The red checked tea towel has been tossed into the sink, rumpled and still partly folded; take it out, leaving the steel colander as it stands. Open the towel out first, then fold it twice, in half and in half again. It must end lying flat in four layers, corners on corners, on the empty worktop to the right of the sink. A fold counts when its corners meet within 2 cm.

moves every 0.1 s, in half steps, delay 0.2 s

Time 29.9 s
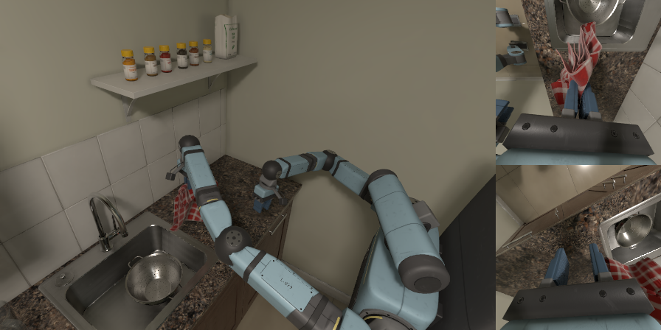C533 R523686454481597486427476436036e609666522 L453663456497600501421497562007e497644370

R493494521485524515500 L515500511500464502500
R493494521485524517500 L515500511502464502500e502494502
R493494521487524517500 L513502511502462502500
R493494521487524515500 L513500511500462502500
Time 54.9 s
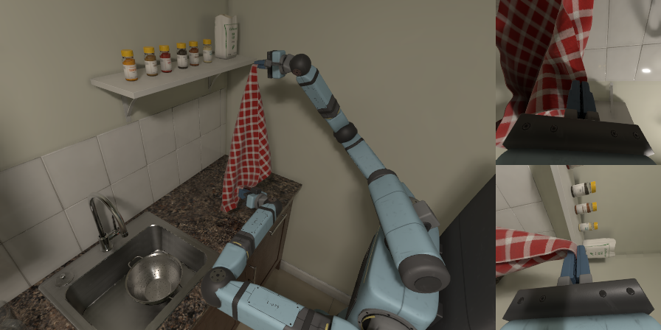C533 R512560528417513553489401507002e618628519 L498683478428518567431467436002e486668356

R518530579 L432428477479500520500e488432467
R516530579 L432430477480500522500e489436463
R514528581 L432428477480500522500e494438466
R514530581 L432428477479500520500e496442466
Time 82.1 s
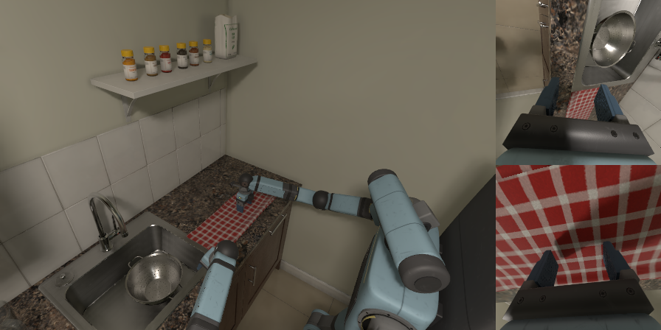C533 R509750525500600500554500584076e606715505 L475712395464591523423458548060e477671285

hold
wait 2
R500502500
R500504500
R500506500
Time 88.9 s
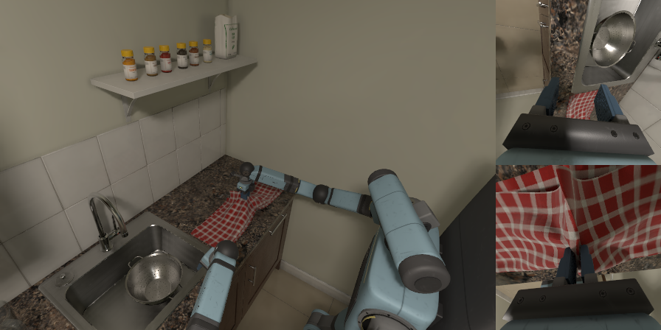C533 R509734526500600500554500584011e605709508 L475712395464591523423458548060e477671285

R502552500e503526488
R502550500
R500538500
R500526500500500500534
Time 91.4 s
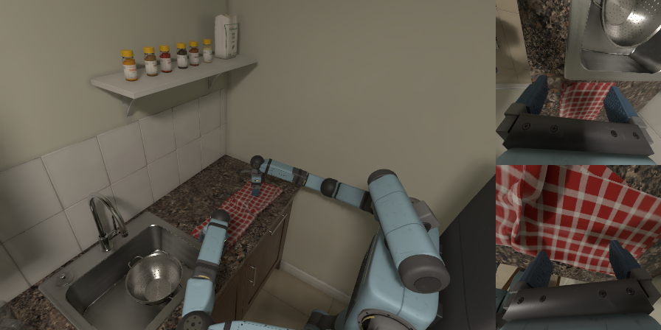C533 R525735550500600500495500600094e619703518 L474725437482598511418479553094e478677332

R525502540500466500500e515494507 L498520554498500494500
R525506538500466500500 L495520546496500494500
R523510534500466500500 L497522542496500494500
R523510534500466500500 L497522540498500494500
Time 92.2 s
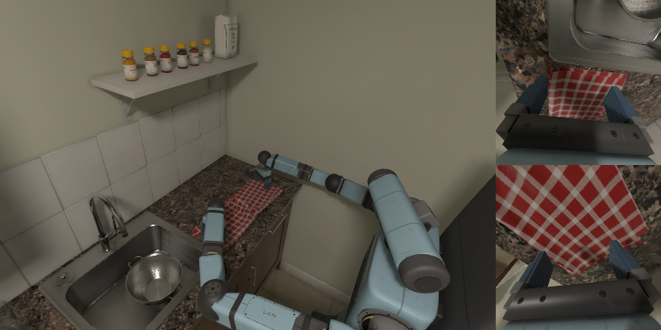C533 R536738566500600499445501583094e625699522 L473734458493600504416492554094e488682356

R521510535500466500500 L497522540498500494500
R521508535500466500500 L495522538496500494500
R520508533500466500500 L497520536496500494500
R518508525500474500500 L498514530498500496500
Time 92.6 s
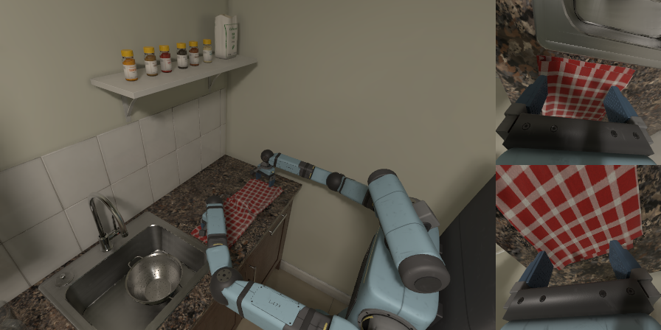C533 R540740574501600499425501566094e626697523 L472739466498600501416498554094e496684369

R511506515500484500500 L499510520
R505502508500492500500 L499504508500500500500
hold
hold
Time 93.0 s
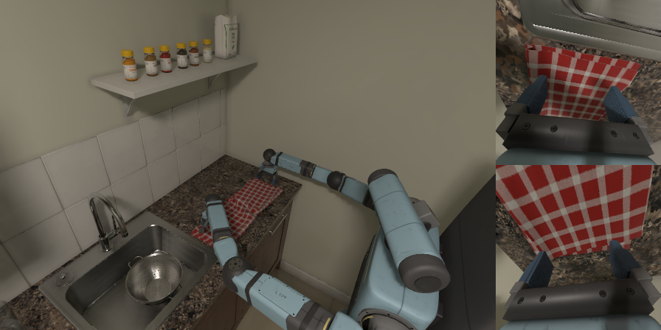C533 R543741578501600499416501554094e627697523 L472742471500600500416500554094e502684376

L500500500
hold
R500506500 L500506500
R500514500 L498514500
R498526498 L498524500
R496532498 L498532500
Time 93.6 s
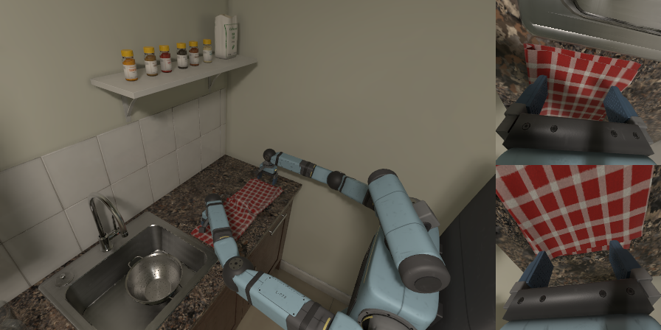C533 R543742578501600499416501554094e626697523 L472742471500600500416500554094e503685376

R496536498 L498536500
R496534498 L498534500
R498526498 L498526500
R500518498 L500518500
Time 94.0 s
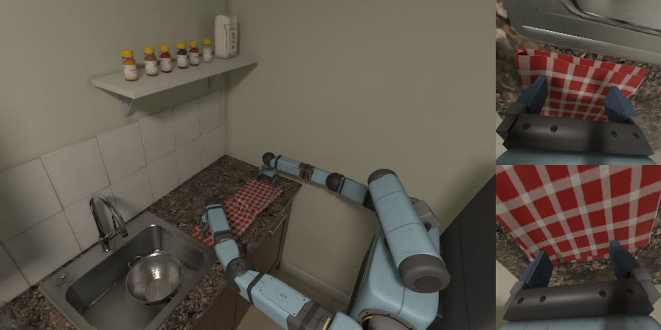C533 R542749577501600499416501554094e625699522 L472749471500600500416500554094e505688378

hold
R500502500
hold
hold
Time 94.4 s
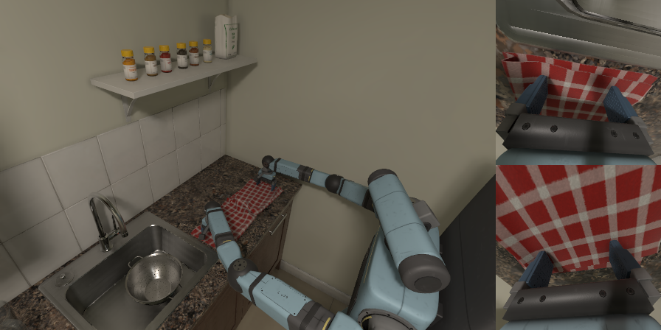C533 R542753577501600499416501554094e625700521 L471752471500600500416500554094e506689378

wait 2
R500504500 L500504500
R500506500 L500506500
R500508500 L500506500
L500506500
R502508504 L500508502
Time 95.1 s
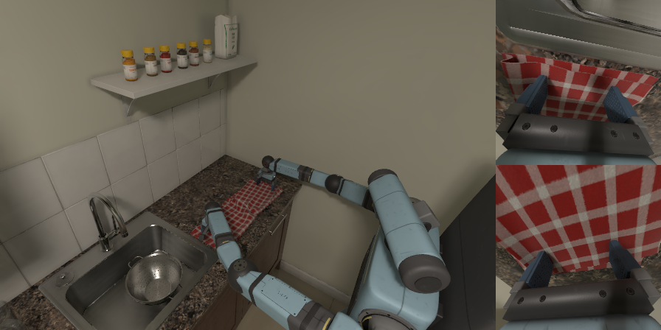C533 R542753577500600500416500555094e624700521 L471753471500600500416500554094e506690379

R505508508 L500508502
R511508515
R514510521
R516510525 L500508502
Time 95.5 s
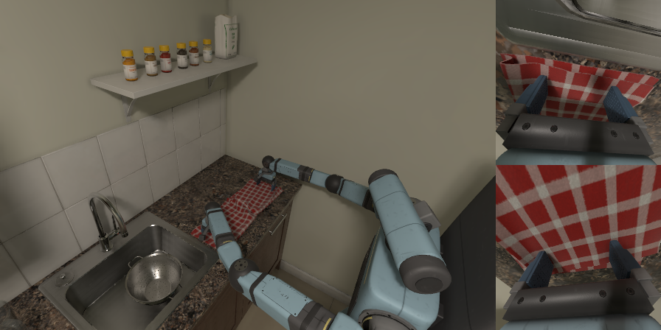C533 R542753578500600500416500554094e624700521 L472753471500600500416500554094e507690379

R516510525
R516510525
R516510525
R516508525 L500510502
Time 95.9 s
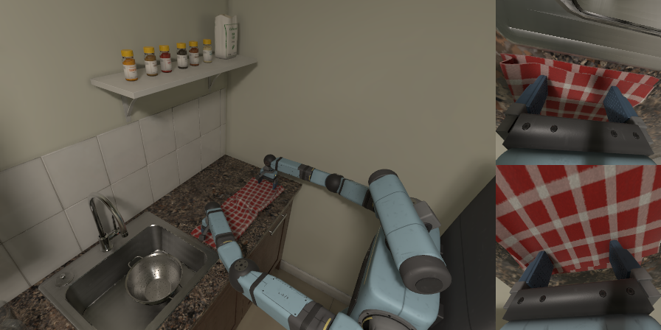C533 R545753583500600500416500554094e624699522 L472753471500600500416500554094e507690379

R516510523
R511510517 L500508500
R509510513
hold
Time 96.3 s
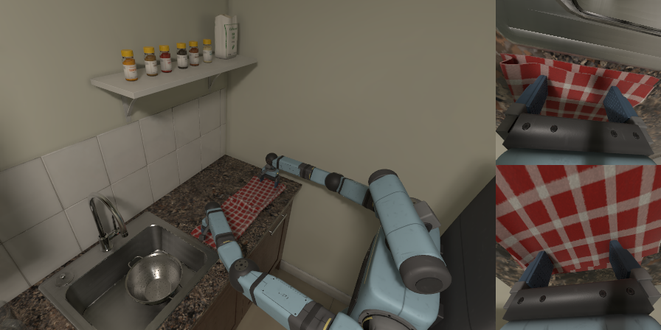C533 R548753587500600500416500554094e623698522 L472753471500600500416500554094e507690379

hold
hold
hold
R504508504
R506508504500502500500 L498510500500498500500
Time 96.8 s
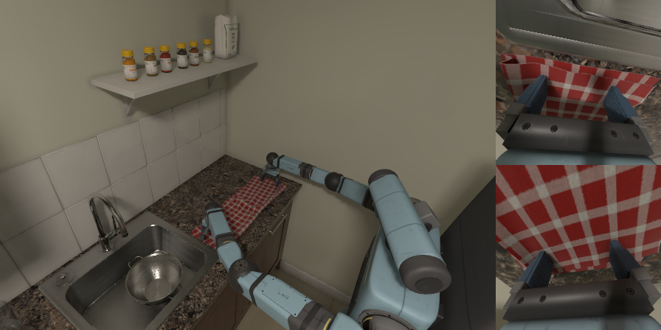C533 R549753588500600500416500554094e623697522 L472753471500600500416500554094e506690379

R510510503500506500500 L498510498
R512510505500508498500 L498508496500496500500
R514510505500508498500 L496508494
R514508505498508500500 L496508494500496500500
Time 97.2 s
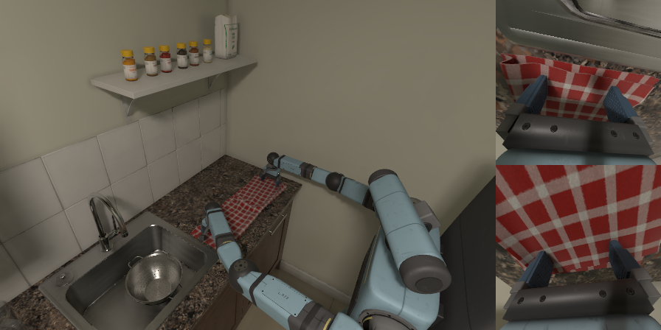C533 R551753588500600500418500557094e625698523 L471753470500600500415500553094e506690378

R517510507498508500500 L495510492500494500500
R515510507500508498500 L495508492
R512508505500508498500 L496508494500496500500
R510508505
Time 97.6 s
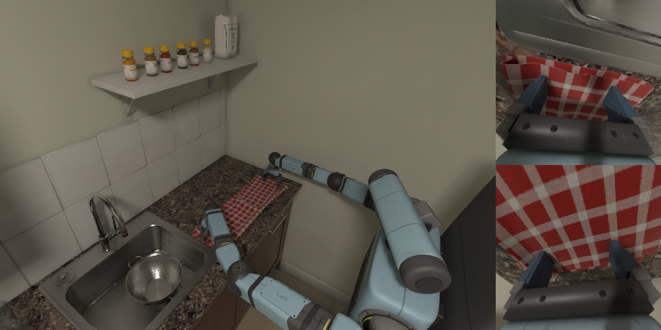C533 R553753589500600500421500561094e627698523 L471753469500600500414500550094e504691376

R508508505500504500500 L498510498
hold
hold
hold
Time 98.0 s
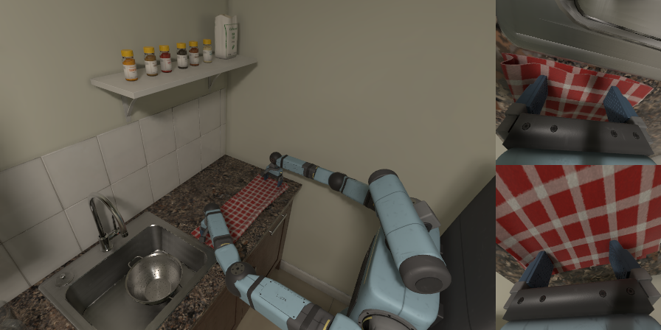C533 R554753590500600501423500564094e629698524 L471753469500600500413500550094e504691376

R502508502 L498510498
hold
R502510502
L498512498
R504510504498502498500
R508512505
R512512505498504500500 L498514498
R515512507
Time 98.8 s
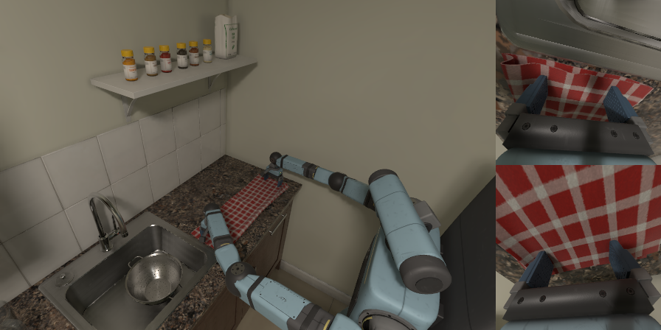C533 R554753590500600500423500564094e629698524 L471753469500600500413500550094e504691376

R515512507498504498500
R513512507500504498500
R510512505500504498500
R508512505
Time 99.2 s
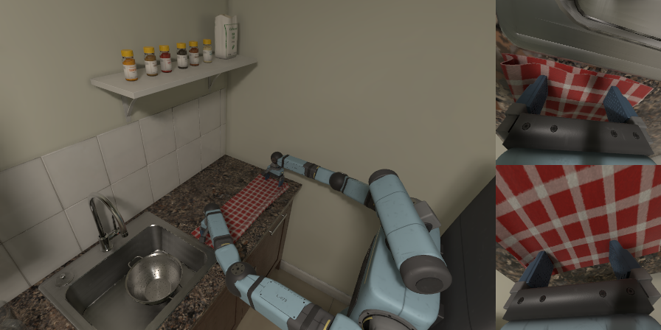C533 R556753590500600500424500565094e631698524 L471753469500600500413500550094e504691376

hold
hold
L498510498
R504502504 L498500498
R504486504 L496486498
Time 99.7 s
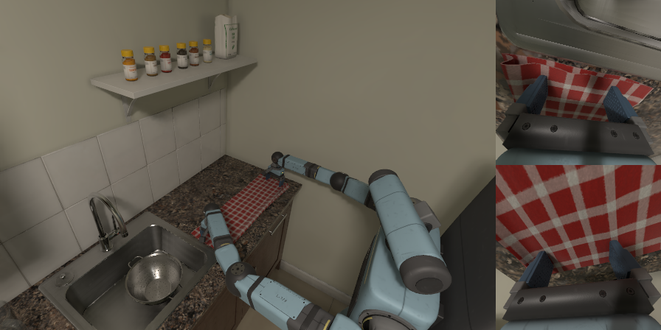C533 R557753590500600500425500566094e631698524 L471753469500600500413500550094e504691376

R502464502 L498462500
R498444496500502500490 L502440498500500500486
R491446487500508500486 L501440488502500502500
R482460475500516500500 L500452476502502504500
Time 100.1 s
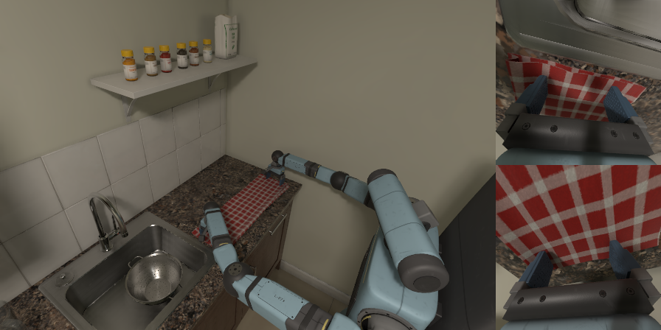C533 R557748591501600500425501567094e633696525 L470748469500600500413500549094e501688374

R471476464500526500500 L502466466504502506500
R467486456500532500500 L503472458504502506500
R464490452500534500500 L503474454505502508500e459490435
R464490452500534500500 L504474452505502508500e461486437
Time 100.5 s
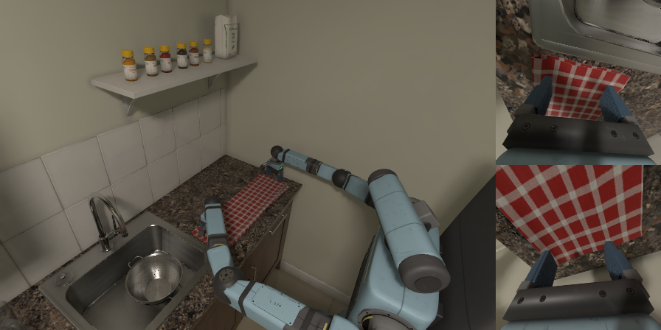C533 R553740585500600500436500577080e633695526 L471738463496600502414495550080e492685362

R462490453498534500500 L504474452505502508500e466486440
R462492453498534500500 L503474454505502508500
R462490453500532500500 L503476454505502508500
R464490452500532500500 L505476454505502508500
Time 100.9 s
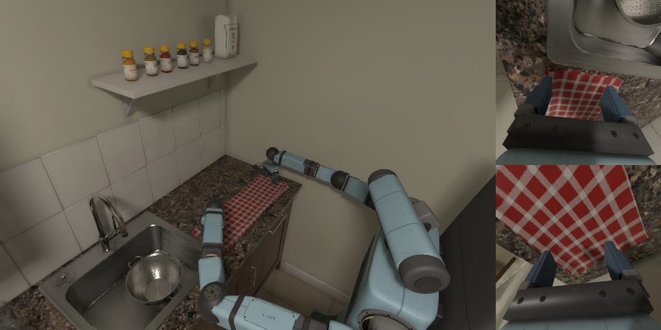C533 R544737574500600499459501591080e631697524 L472732452489599506415488551080e484682348

R462492451500534500500 L504474452505504508500
R462496453500534500492 L502474448505502508480
R464502452500534500500 L502476442505500508500
R464506448500534500500e475520484 L503478438505502508500
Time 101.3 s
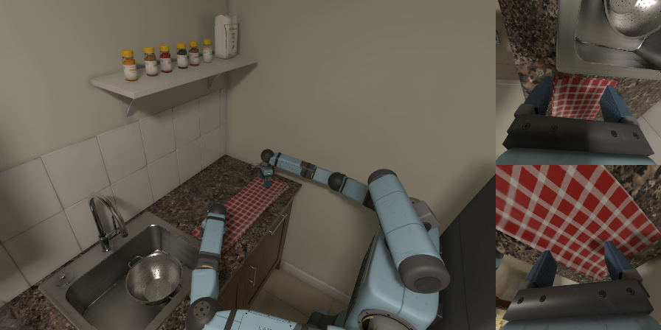C533 R536736563500600499483501599080e626699523 L473726441483598511417480552080e479680334

R464510448500534500500e475522482 L503480434505500508500
R464512448500534500500e473522482 L501480430505500508500
R464512448500534500500e473520482 L501480430505500508500
R464512448500532500500e473516482 L503480432505500510500
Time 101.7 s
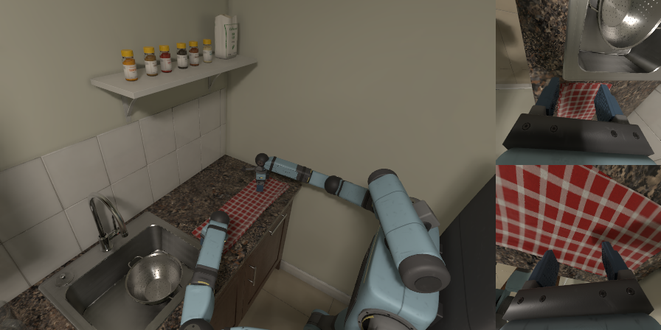C533 R528737553500600500510500600072e621703519 L473721427477596515419473551060e476678318

R464512448500532500500 L503480432507500510500
R464512448500534500500 L503480430507500508500
R462510449500534500500 L503480430505500508500
R464510452500532500500 L501482434505500508500
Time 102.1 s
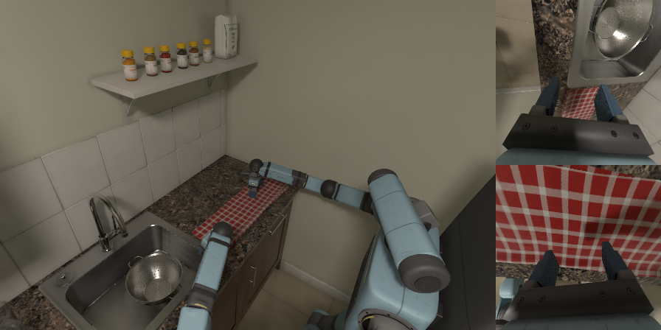C533 R520740541500600499535500594072e615707515 L473716412470593520421464550060e476676301

R473508462500524500500 L500486450502500506500e506486445
R482506475500516500500 L502490466500500504500
R491504489500508500500 L501494484500500502500
L500498496
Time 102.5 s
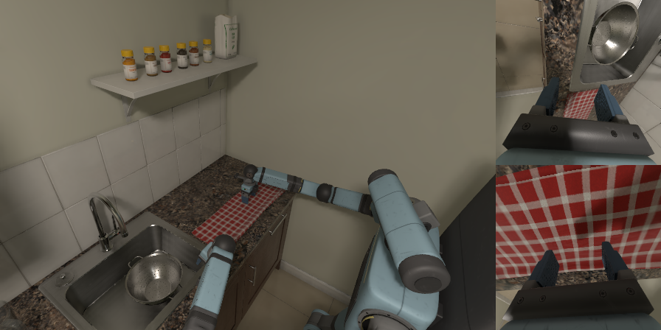C533 R513741532500600500554500584072e610709511 L474713399465591522423459549060e477674289

hold
hold
R502508502500500500480
R504518506 L500500500
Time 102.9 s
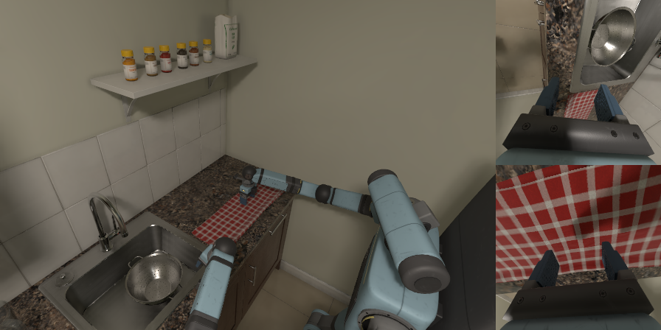C533 R513742531500600500556500583072e610709511 L474712398465591523423458549060e477674288

R507528510
R509534511
R507534508
R502530504
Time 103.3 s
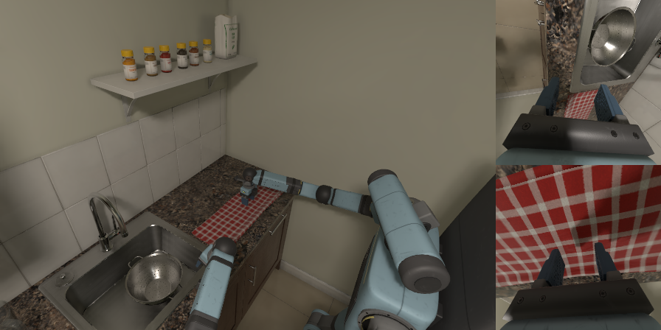C533 R514747533500600500556500583052e611711511 L474712398465591523423458549060e477674288

R500522500
R500514500
R500508500
hold
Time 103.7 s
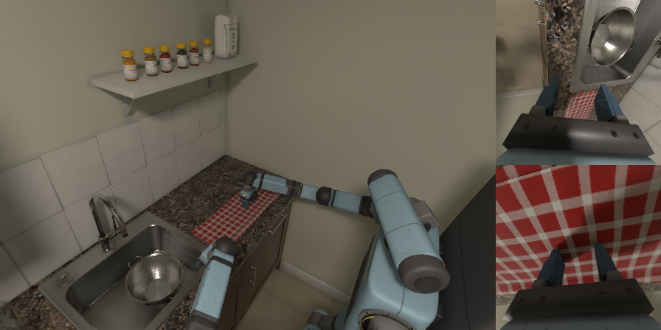C533 R514752533500600500556500583052e611713510 L474712398465591523423458549060e477674288

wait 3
R500502500
R500504500
hold
R500504500500500500490
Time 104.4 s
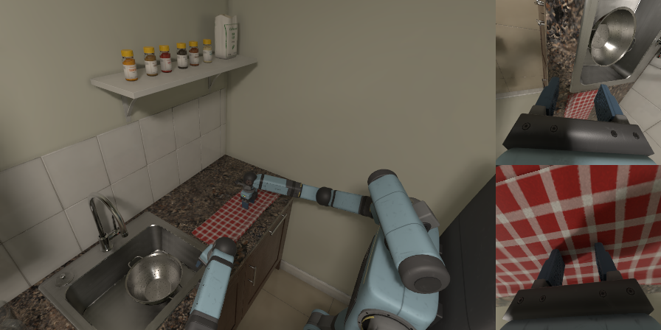C533 R514753533500600500556500583052e611713510 L474712398465591523423458549060e477674288

R500506500500500500490
R500506500500500500490
R500506500500500500496
hold
R502508500
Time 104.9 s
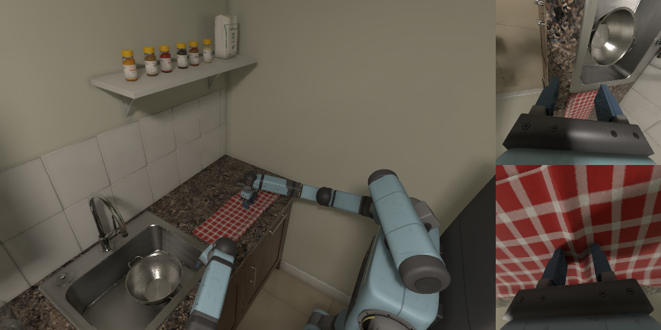C533 R514753533500600500556500583042e612713510 L474712397465591523423458549060e477674288

R502508500500500500490
R500508500500500500490
R500508502500500500496
hold
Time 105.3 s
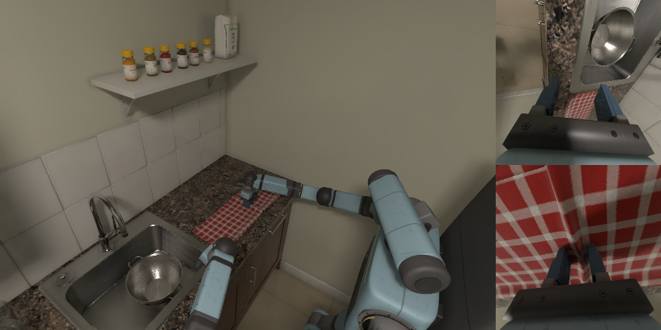C533 R514753533500600500556500583031e612713510 L474712397465591523423458549060e477674288

R500506502500500498490
R500508502500500498490
R500508500500500500497
hold
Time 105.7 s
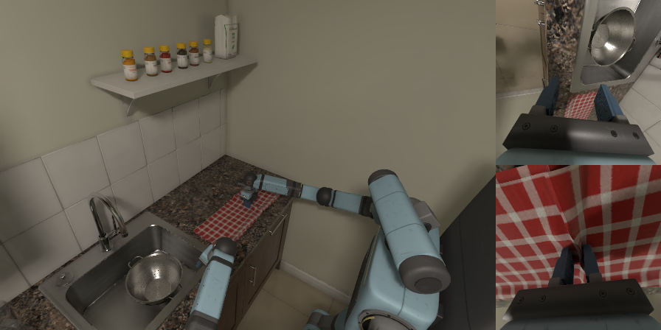C533 R514753533500600500556500583019e611713510 L474712397465591523423458549060e477674288

R502506502500500500492
R502508500500500500492
R500508500500500500495
R500508502500500498495
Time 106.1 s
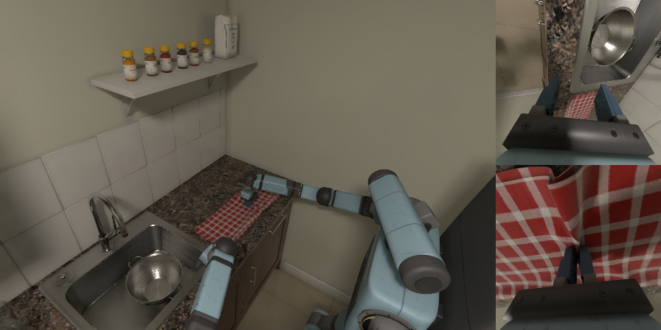C533 R515753533500600500556500583009e612713510 L474712397465591523423458549060e477674288

R500508500500500498495
hold
hold
hold
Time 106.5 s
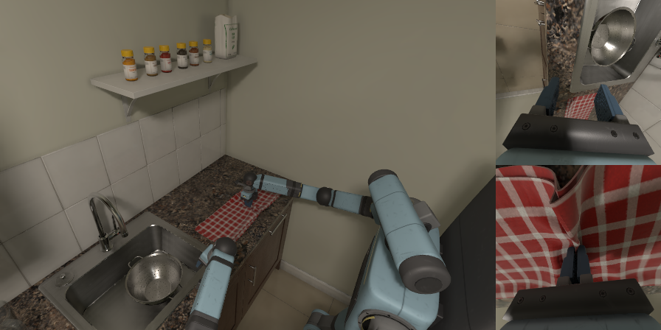C533 R515753533500600500556500583003e612713510 L474712397465591523423458549060e477674288

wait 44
R500498500
R500494500
R500482502
R500468502
R500460500
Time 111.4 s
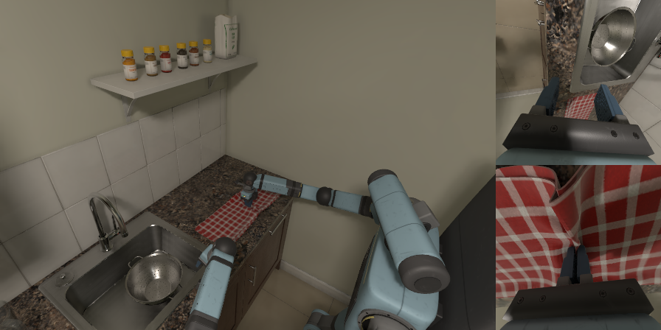C533 R515752533501600500556500583003e612712510 L474712398465591523423458549060e477674288

R500462500
R500464502
R500466502
R500472500
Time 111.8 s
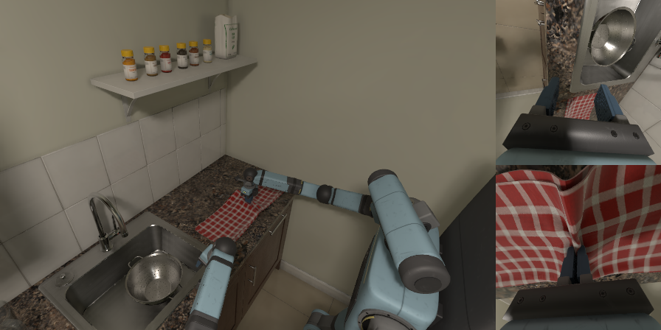C533 R515744533500600500556500583003e612709512 L474712398465591523423458549060e477674288

R500480500
R500490500
hold
hold
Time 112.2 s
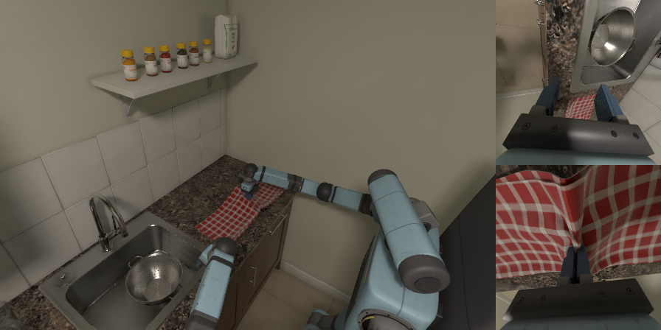C533 R515738533500600500556500583003e611707513 L474712398465591523423458549060e477674288

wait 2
R502488504
R505472508
R509450513
R511436517
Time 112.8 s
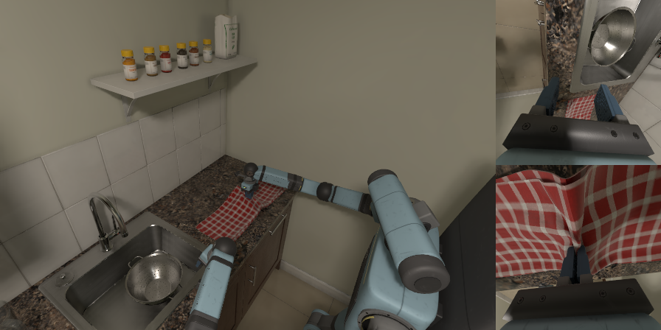C533 R515737534500600500556500583003e612706514 L474712398465591523423458549060e477674288

R514428521
R514428521
R512426521498500500500e501456518
R512428521e510442523
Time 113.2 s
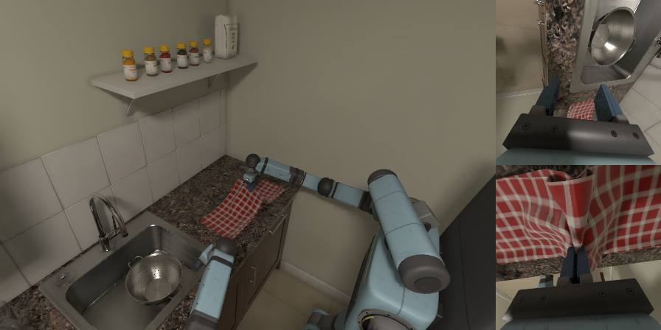C533 R518723538500600500556500583003e612699517 L474712398465591523423458549060e477674288

R514428521e514432527
R513428519e516428525
R514432521e516432521
R512438521e511446513
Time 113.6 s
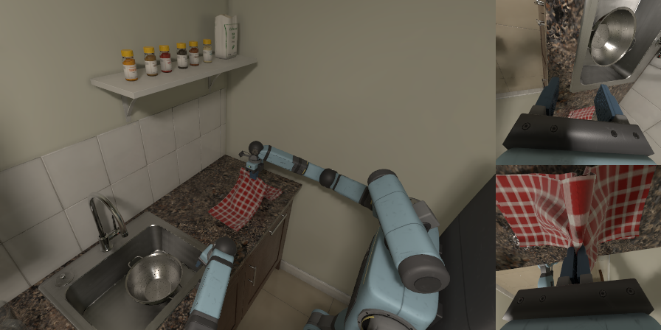C533 R520707542500600500556500583003e615685522 L474712398465591523423458549060e477674288

R512446521e509454509
R512450521e511450509
R514450521e515448509
R513448519e510456505
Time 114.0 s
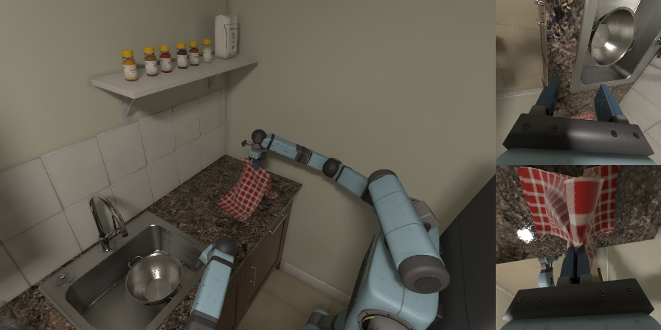C533 R523694547500600499556500583003e617673525 L474712398465591523423458549060e477674288

R511448519e506460504
R511450519e506462502
R511454519e506462502 Le500504500
R509456515e508462499
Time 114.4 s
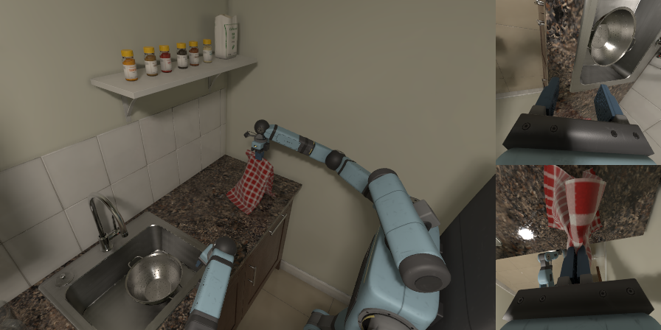C533 R526683551500600499556500583003e618664526 L474712398465591523423458549060e477674288

R509464509e504466500
R504468506e504470498
R502468504e498470498
R500472504
